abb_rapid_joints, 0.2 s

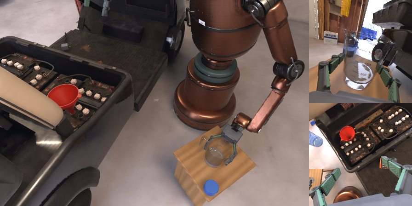R joints 75 47 -24 87 -116 101 15, 723 -156 632, 38 18 -91, 43 -90 0, 138. L joints -24 25 3 69 -142 -41 1, 341 572 135, 89 44 -14, 44 -90 0, 114. Torso joints 230. Camera 801 853 1091, -23 -59 -78, -93 36 0
T_ROB_R: MoveAbsJ [74.9,47.1,-23.9,87.3,-115.8,101.5,14.6], vmax, fine, tool0;
T_ROB_R: g_MoveTo 138.0;
T_ROB_L: MoveAbsJ [-23.6,24.8,3.3,68.9,-141.8,-41.1,1.3], vmax, fine, tool0;
T_ROB_L: g_MoveTo 114.3;
Set_torso [230.2];

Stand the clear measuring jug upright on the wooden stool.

T_ROB_L: MoveAbsJ [-23.7,24.7,3.4,69.2,-141.7,-40.8,1.3], vmax, fine, tool0;
T_ROB_L: g_MoveTo 100.0;
